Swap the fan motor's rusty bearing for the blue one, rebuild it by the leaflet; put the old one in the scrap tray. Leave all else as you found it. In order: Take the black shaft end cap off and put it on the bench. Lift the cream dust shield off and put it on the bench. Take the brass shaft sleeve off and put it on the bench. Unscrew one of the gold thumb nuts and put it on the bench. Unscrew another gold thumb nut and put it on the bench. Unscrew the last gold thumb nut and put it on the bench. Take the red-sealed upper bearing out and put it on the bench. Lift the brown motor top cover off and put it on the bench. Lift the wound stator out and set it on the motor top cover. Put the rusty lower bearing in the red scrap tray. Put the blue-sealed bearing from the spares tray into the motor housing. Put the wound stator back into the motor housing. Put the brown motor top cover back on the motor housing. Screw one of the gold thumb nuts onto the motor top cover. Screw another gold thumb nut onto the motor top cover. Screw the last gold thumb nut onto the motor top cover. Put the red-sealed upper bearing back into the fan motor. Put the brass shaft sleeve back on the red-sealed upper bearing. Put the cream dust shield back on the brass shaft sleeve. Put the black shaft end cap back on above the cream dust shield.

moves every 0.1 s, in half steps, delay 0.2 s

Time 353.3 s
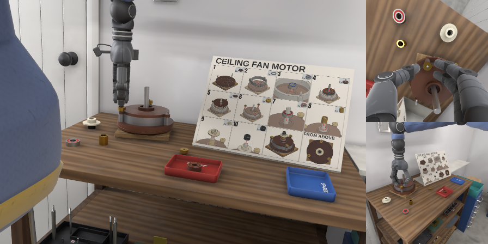C515 R454556517500600500476500597033t500471677i515527679m485527678e533443448

R534466475499402498500e521452473
R536482474499402498500e524464474
R539494472499404498500e529472474
R540510469500406500500e528480476
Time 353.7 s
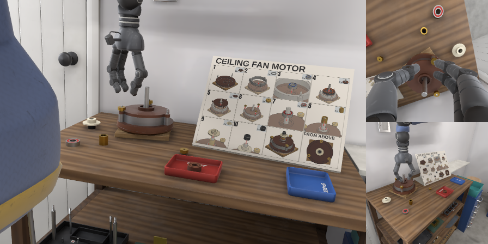C515 R461547513500600501418499558033t500471677i515527679m485527678e538430442

R541520471500406500500e528486476
R539524472499410498500e526498482
R538526470499416498500e530510484
R537526473500416500500
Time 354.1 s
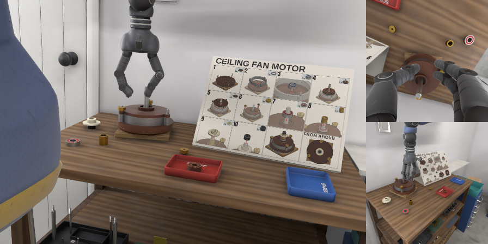C515 R470549507500600501401500488033t500471677i515527679m485527678e544424436

R538528470500412500500
R542528468499408498500e521492481
R541530466499406498500e518486480
R542528468500408500500e522488478
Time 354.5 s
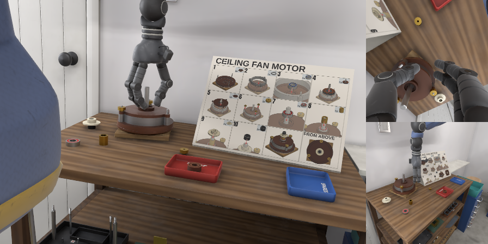C515 R479555501500600501429500430033t500471677i515527679m485527678e551424431

R542526468500408500500
R543526470500408500500
R543526470500408500500e518494483
R541528471502410499500e513488483
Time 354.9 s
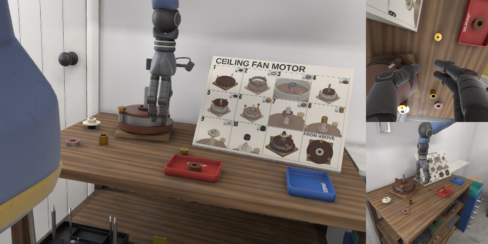C515 R489562494500600500493500400033t500471677i515527679m485527678e555421426

R538526470501410497500
R536524474499408498500
R531520477500408500500
R524516481500408500500e497486495
